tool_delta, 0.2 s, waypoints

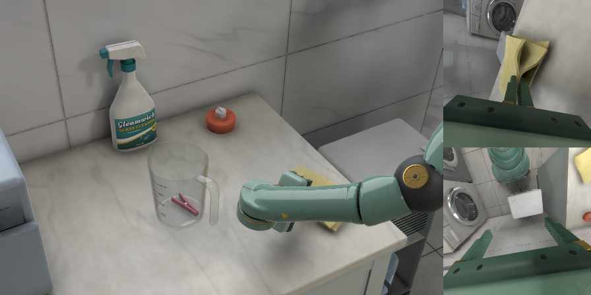R 551 545 1288, 0 100 0, -87 0 -49, 110. L 191 917 959, 53 54 65, -35 84 -42, 5. Camera 1750, 1 63 78, 100 -1 0

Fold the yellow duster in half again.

R500500500 L500504501500500500498
